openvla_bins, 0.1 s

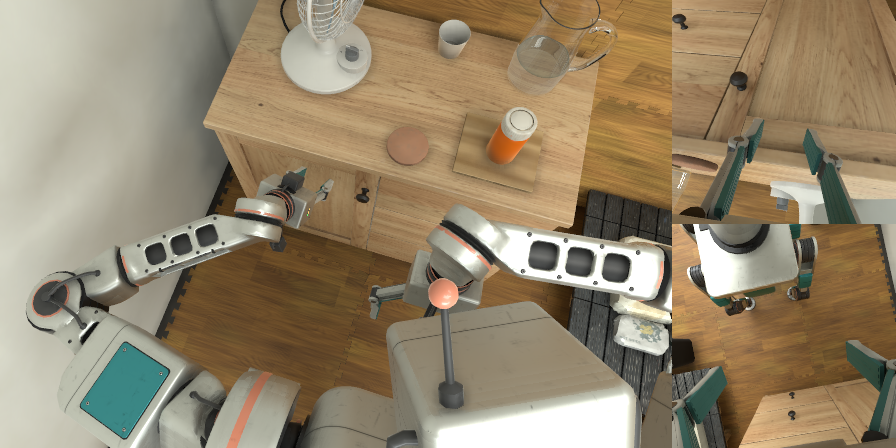R 140 172 807, -8 57 82, -95 -28 10, 144. L -49 -95 1046, 31 -34 89, -89 -43 15, 54. Camera 1264, -1 -32 -95

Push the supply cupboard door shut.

128 128 128 128 128 128 255 124 132 122 128 128 128 167
